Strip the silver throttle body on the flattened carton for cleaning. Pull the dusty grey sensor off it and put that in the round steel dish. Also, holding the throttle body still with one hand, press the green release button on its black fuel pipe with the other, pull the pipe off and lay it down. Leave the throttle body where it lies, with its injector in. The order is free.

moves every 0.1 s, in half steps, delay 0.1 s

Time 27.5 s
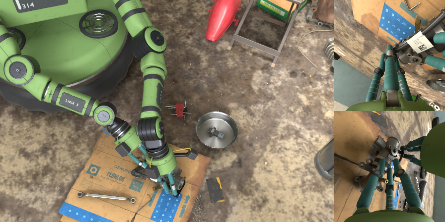C557 R492790386565554447543416467023e393736440 L505789367527586458453550572018e488730460

hold
R494516501
hold
hold
hold
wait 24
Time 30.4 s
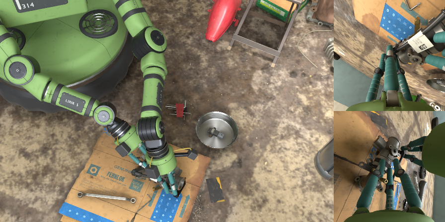C557 R492790386566554447543416467023e393736440 L505788367527586458453550572018e488729460

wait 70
L500502500
L500508500
L500516500
L499520502
L499524502
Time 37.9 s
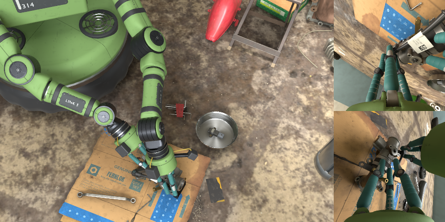C557 R491790386565554447543416467022e393736441 L505790366527586457453551572018e487730460

L499522502
L499520502
L500520503
hold
hold
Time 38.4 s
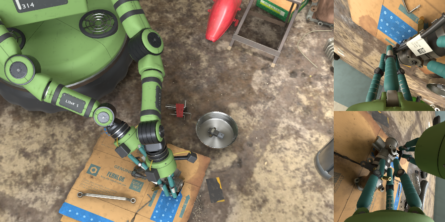C557 R491792386565555447543416466022e393736441 L505794366528586457453551572018e485730459

hold
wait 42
R499506502
R497510500502500501500
R496516502503500503500
R493522502505502504500
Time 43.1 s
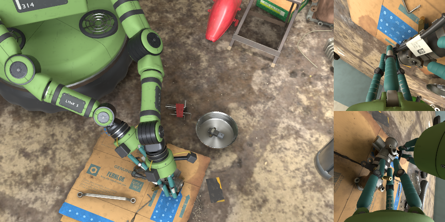C557 R491792386565555447543417466022e393736441 L505794366528586457453551572018e485730459

R492526504505502504500
R489530504507502504500
R489532504
hold
L499496502
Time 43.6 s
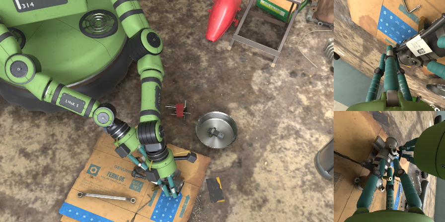C557 R491792386565556448543417465022e394736441 L505794366528586457453551572018e485731459

L499484502
L499470502
L498462499
L497460497
L498470499
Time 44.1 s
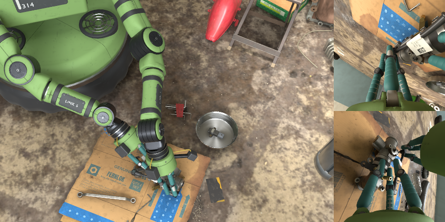C557 R491792386565556448543417465022e393736441 L505788366528586457453551572018e487730460

hold
hold
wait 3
L500504500
L498502499
hold
